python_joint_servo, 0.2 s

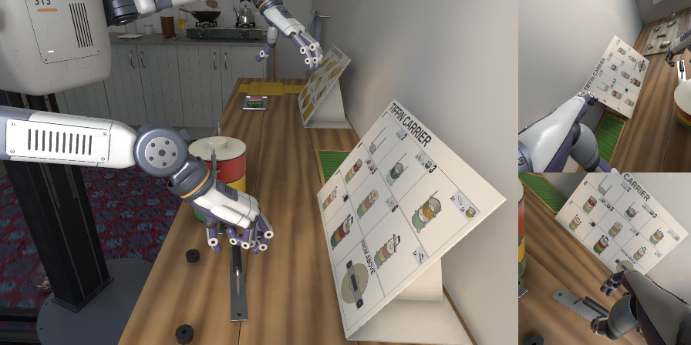R joints 72 42 -90 83 -114 41 -160, 647 -179 84, 0 0 -100, 87 49 0, 50, tips 15 14 125, 24 80 126, 7 79 125, -10 40 65, -21 39 59. L joints 108 57 -102 108 78 -60 39, 577 220 312, 0 0 -100, -96 30 0, 96, tips 15 35 108, 21 -128 108, 4 -128 109, -12 -129 106, -31 -124 85. Torso joints 742. Base. Camera 867 -586 473, -35 81 -47, 91 41 1
right.servo_j([1.254, 0.734, -1.576, 1.449, -1.993, 0.708, -2.792])
right.gripper.move(0.050)
right.move_thumb(0.015, 0.014, 0.125)
right.move_index(0.024, 0.080, 0.126)
right.move_middle(0.007, 0.079, 0.125)
right.move_ring(-0.010, 0.040, 0.065)
right.move_little(-0.021, 0.039, 0.059)
left.servo_j([1.892, 0.994, -1.781, 1.889, 1.366, -1.046, 0.682])
left.gripper.move(0.096)
left.move_thumb(0.015, 0.035, 0.108)
left.move_index(0.021, -0.128, 0.108)
left.move_middle(0.004, -0.128, 0.109)
left.move_ring(-0.012, -0.129, 0.106)
left.move_little(-0.031, -0.124, 0.085)
torso.move(0.742)
base.move(0.000, 0.000, 0.000)

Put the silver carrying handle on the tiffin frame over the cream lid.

right.servo_j([1.222, 0.718, -1.585, 1.419, -2.020, 0.674, -2.785])
right.gripper.move(0.041)
right.move_thumb(0.015, 0.019, 0.124)
right.move_index(0.024, 0.074, 0.125)
right.move_middle(0.007, 0.075, 0.125)
right.move_ring(-0.010, 0.040, 0.066)
left.servo_j([1.892, 0.994, -1.781, 1.891, 1.366, -1.047, 0.683])
left.move_little(-0.030, -0.124, 0.084)
